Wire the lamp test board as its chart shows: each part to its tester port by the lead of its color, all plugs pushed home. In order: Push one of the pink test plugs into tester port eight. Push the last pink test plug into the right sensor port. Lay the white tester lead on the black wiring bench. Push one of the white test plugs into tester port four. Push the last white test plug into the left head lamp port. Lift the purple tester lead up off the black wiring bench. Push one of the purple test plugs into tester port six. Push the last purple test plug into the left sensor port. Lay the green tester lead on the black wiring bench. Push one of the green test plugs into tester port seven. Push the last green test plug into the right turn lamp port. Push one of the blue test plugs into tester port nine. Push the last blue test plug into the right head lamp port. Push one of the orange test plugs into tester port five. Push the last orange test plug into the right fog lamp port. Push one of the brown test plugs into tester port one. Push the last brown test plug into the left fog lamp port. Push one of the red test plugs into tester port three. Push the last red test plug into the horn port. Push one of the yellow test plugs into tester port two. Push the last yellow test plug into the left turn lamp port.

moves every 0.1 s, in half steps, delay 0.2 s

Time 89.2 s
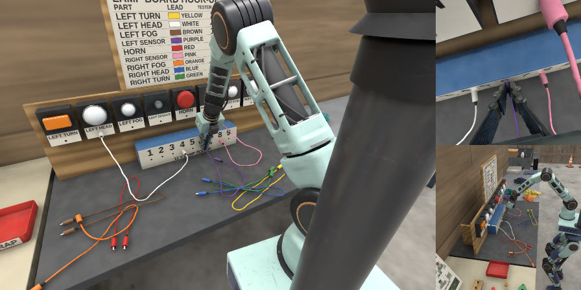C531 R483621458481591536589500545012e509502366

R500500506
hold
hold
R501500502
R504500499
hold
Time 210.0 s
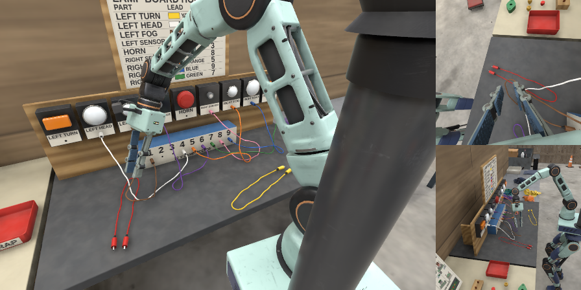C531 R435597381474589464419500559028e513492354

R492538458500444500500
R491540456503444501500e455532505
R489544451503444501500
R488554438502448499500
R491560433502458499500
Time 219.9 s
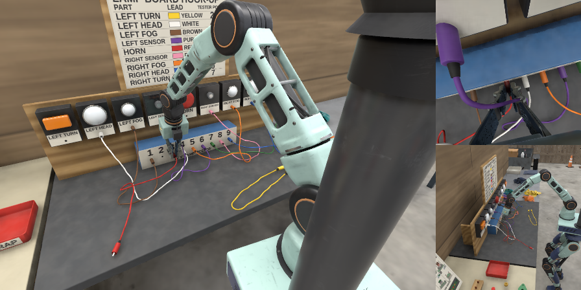C531 R452622442487595527590500545012e509504369

R499498509
R501498504
R501498502
hold
hold
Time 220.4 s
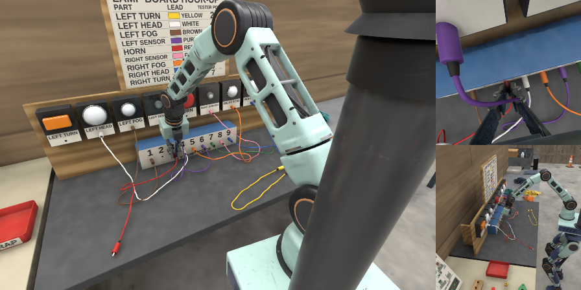C531 R452622442486595528589500545012e509504369

R503498501
R504498499
hold
hold
R500500500500500500500
hold
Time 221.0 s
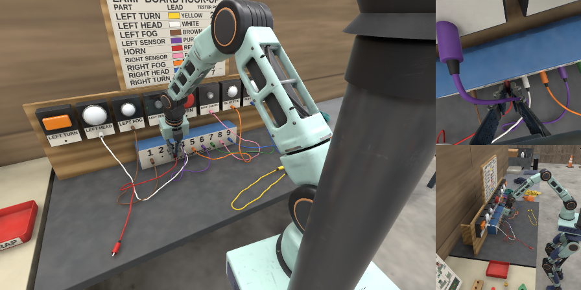C531 R452622442485595528589500545012e509504369

hold
hold
R502498499500500500515
hold
R502496499
hold
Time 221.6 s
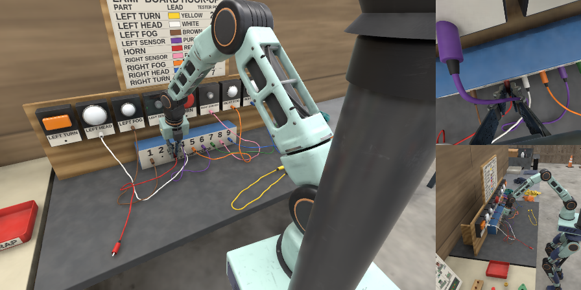C531 R452622442485595528589500545013e510504369

hold
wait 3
R501492497
R505480491
R512456476
R522438457500494500500
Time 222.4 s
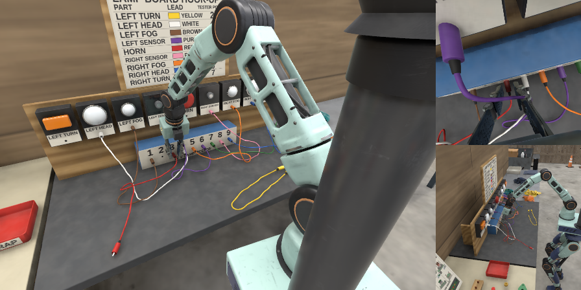C531 R452621442485595528589500545028e510503368

R535438437502476499500
R545452424503458501500
R538470427503448501500
R524484435501446502500
R509492441501444502500
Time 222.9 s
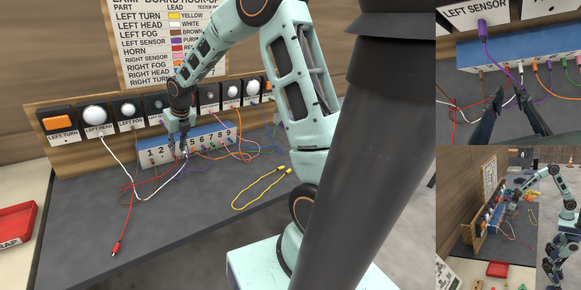C531 R460607428480594527581500559028e523490357

R502496441501444502500
R492498441499444503500
R486500443500444504500
R482502445500444504500
R479504446500444504500
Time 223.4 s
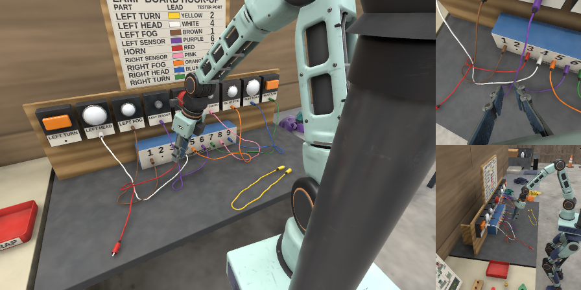C531 R462605410466593514536499593027e539486354

R473506448498444505500
R471506449497444503500
R470506452499446503500
R470506452500446504500
R468506452498446505500
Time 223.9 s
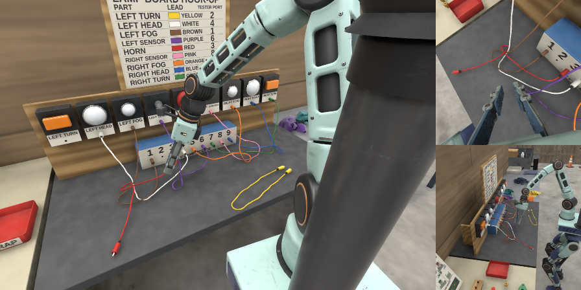C531 R457606397461592496489500599027e543489361

R468508452497446503500
R466510451497446503500
R466510451497446503500
R466510453497446503500
R466510453497446503500
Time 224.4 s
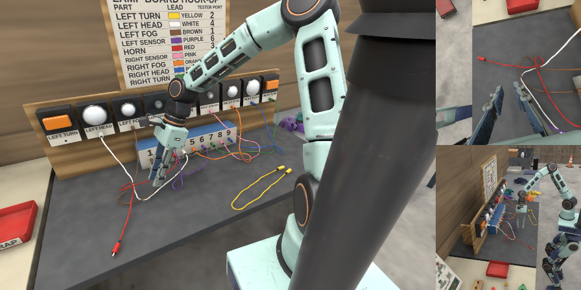C531 R448608384465590475441500581028e542498374

R465510449495446504500
R465510449494446502500
R463514446496446501500
R459520441496448501500
R457534435498456501500
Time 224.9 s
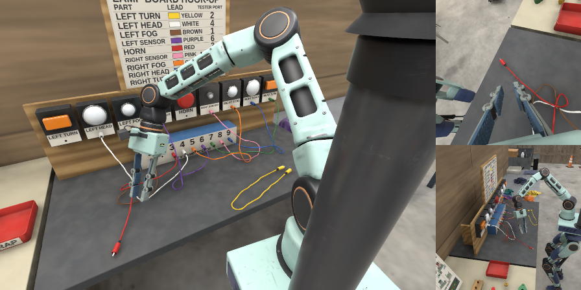C531 R439610371481588457408500540028e530511385

R457544435498466501500
R469536450498480501500
R484522472
R494508490
hold
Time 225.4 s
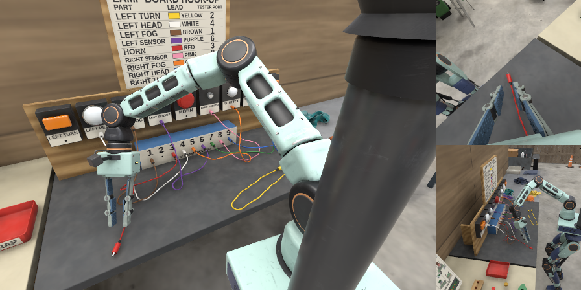C531 R428619355499587451400501504028e510524387

hold
hold
R500504496
R497512488
R498526479
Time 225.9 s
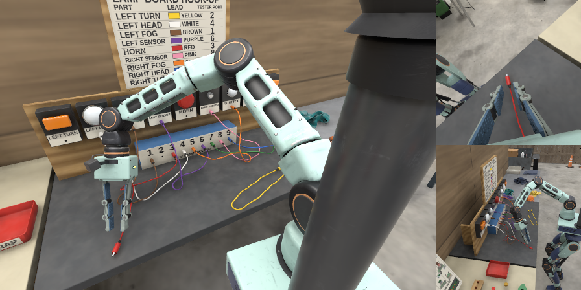C531 R428620353498587451400500504028e509524387

R499536475
R499538477
R499532481
R497520488
R500510494
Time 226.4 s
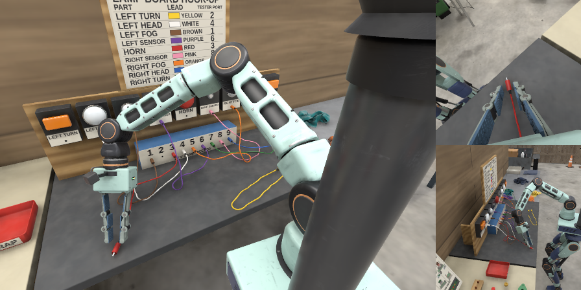C531 R427627348498587451400500504028e507527387

R501504497
hold
hold
R500500500500500500472
hold
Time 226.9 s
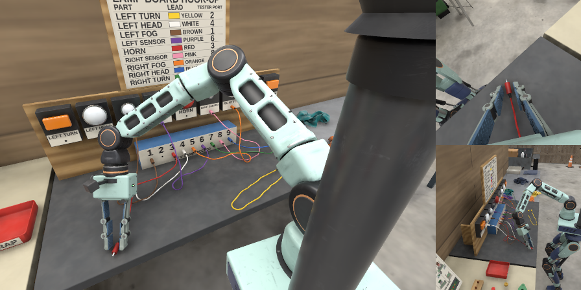C531 R427630346498587451400500504027e505528387

hold
hold
hold
hold
hold
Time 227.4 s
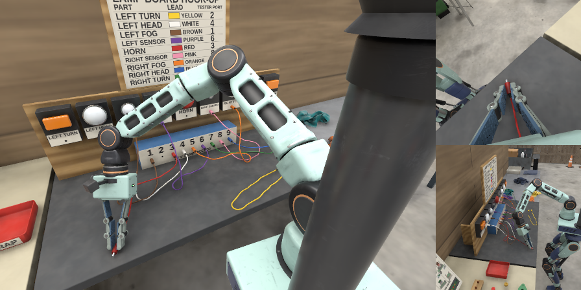C531 R427630346498587451400500504012e505528387

hold
R500490500
R500474500
R500438500500504500500
R502406506500512500500
R519398527500528500500
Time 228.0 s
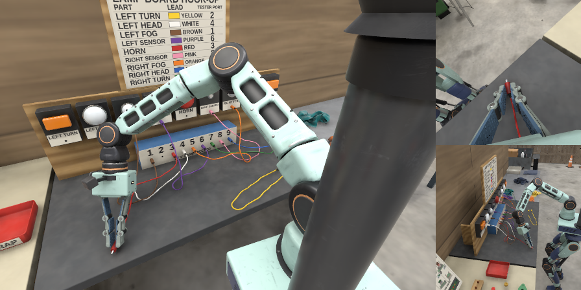C531 R427626346498587451400500505012e506526386

R533408551500544500500
R544434567498552501500
R545458575497556499500
R544478573497556499500
R544484573499558498500
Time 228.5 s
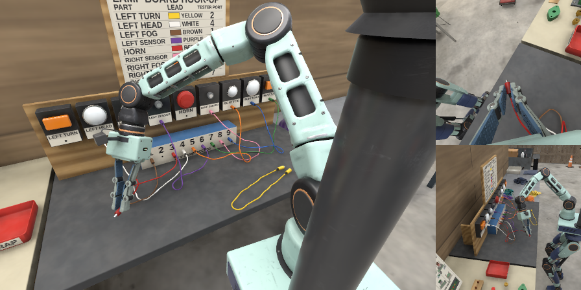C531 R435603358480587455408499540012e526508381

R546486572500558500500
R548488573502556499500
R546488572499556498500
R541488572499556498500
R542486574502558499500
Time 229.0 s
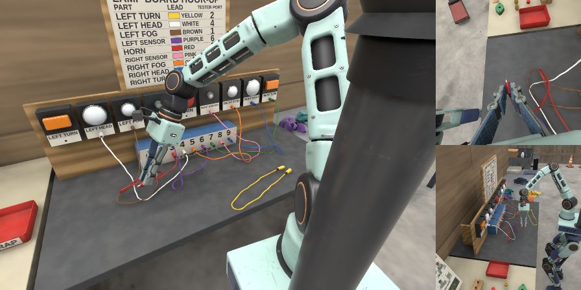C531 R447599378459587472443500582012e545496371

R543486571502558499500
R544486568500558500500
R543486571499558498500
R541486570499558498500
R538486569502558499500
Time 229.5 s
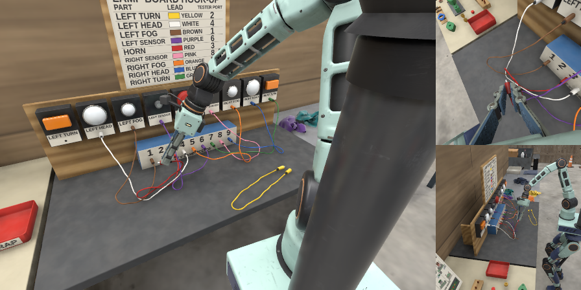C531 R459595397451587497494500600012e552487356

R538486569502558499500
R538486569502556499500
R537486571502558499500
R538486573500558500500
R532484576499558498500
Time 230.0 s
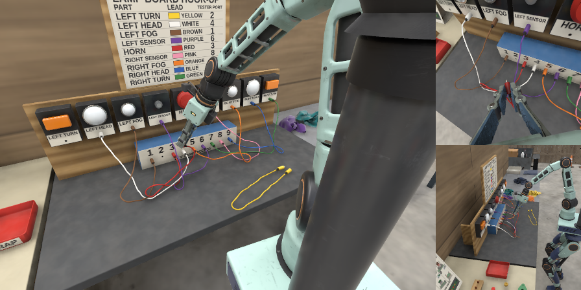C531 R469592416457587523547500588012e547482345

R528484586501558497500
R515486602502552499500
R501488616502544499500
R483494610502528499500
R470500587502514499500
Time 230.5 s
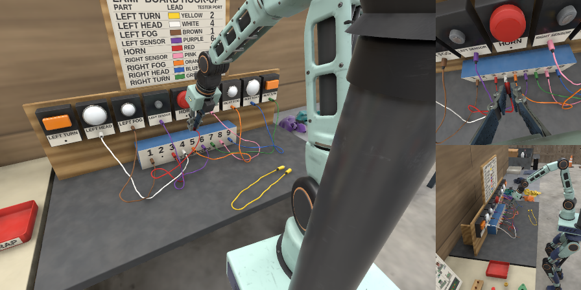C531 R475587440473587541584501554012e538483347

R476502553
R486502525
R495500509
hold
hold
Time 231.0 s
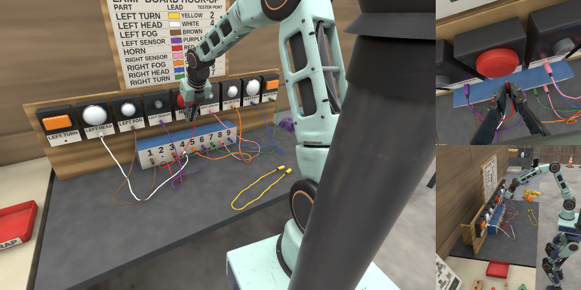C531 R470587457478587544589500545012e531490360

hold
R496504506
R493506514
R491504516
R493500514
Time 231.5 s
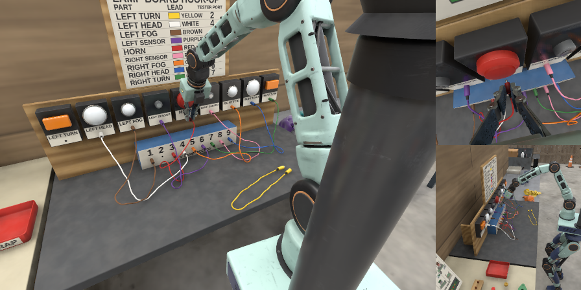C531 R469588458478587544589500545012e530491361

R494498513
R493500516
R490502519
R487502522
R490502519
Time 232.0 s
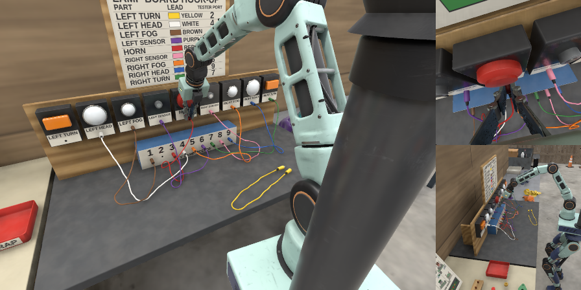C531 R468588462478588543589500545012e529493364

R494502513
R498500505
R500500500
R502500499
hold
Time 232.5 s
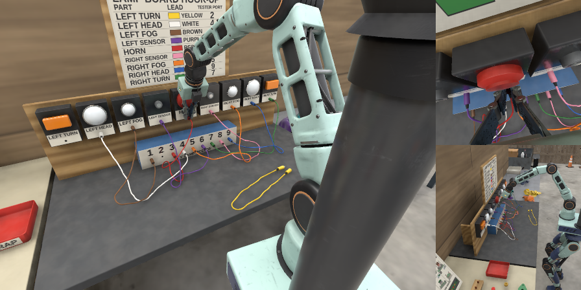C531 R467588463478588543589500545012e528494365

R500500500
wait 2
R499498503495502498500
R496498506489504494500
R495498509491502495500
R494500513
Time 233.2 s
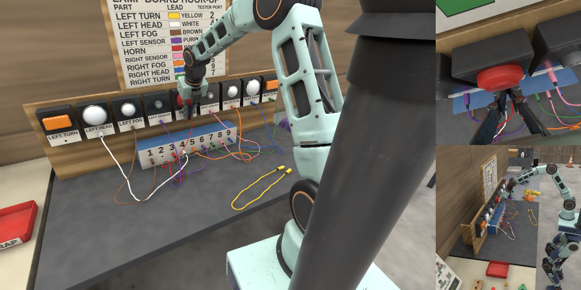C531 R467588463480589541590500544012e528494365

R494502513
hold
R496502506
R498502501
hold
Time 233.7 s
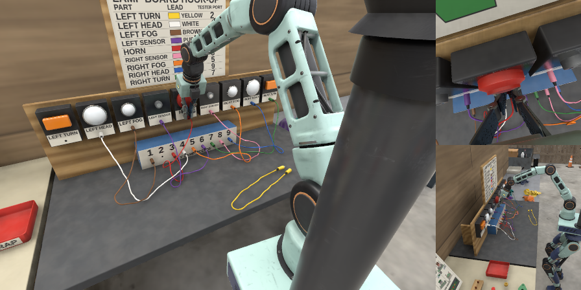C531 R467587463482591538590500544012e527496368

R498502501501500502500
hold
hold
R499500498
R499500496
hold
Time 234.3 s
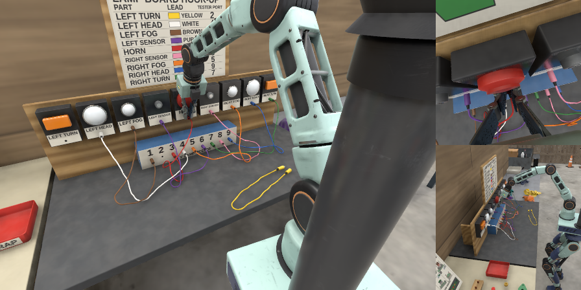C531 R467587463481590539590500544012e527495367

hold
R500500496500500500515
R499500498
hold
hold
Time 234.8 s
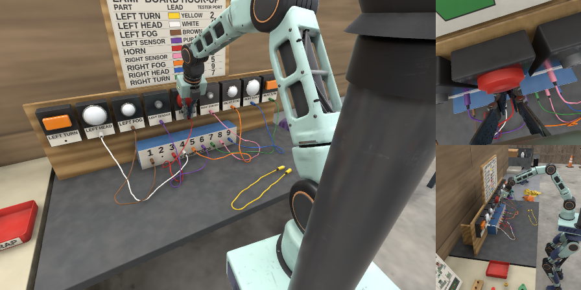C531 R467587463481590539590500544014e527495367

hold
hold
R502492495
R507478486
R518456465500502500500
R530442439500504500500
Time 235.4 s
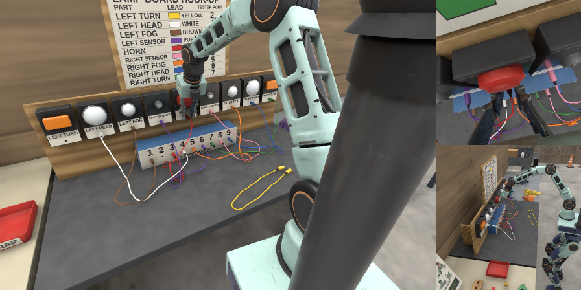C531 R467587462481590539590500544027e528495366

R540450411500512500500
R550472394497524499500
R565492386497536499500
R578508392497546499500
R595528413493550494500
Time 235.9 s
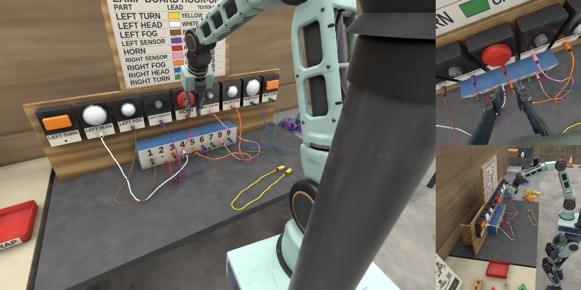C531 R478575440486590542595500532028e535481340

R607544438488552492500
R613558464491552493500
R617566475496554495500
R619568485502552499500
R617566492505550502500
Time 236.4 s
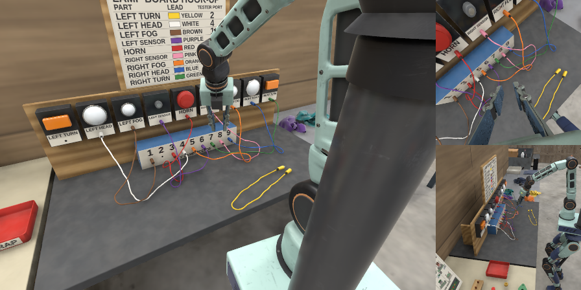C531 R502584423506592539599498490028e539479329

R617564492507550502500
R617562490504550500500
R620564489502548499500
R617562490502542499500
R610566491499532498500e507514555
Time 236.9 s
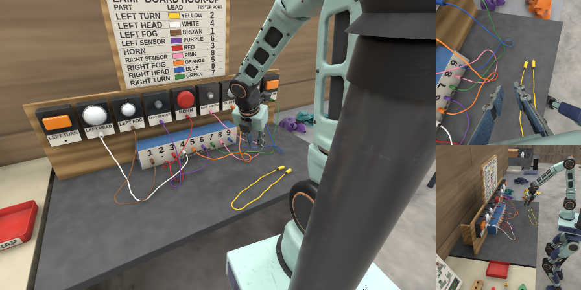C531 R534602420523591535583500445028e539479334

R591564492499520498500e509516556
R561546495e504514542
R529524497502502499500
R510510498
hold
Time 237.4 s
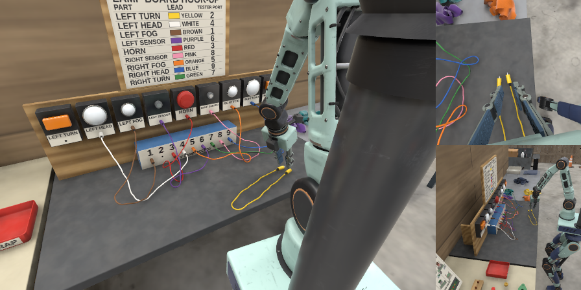C531 R560618418532591528566500425028e541483347

hold
hold
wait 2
R501498502
hold
R501500502
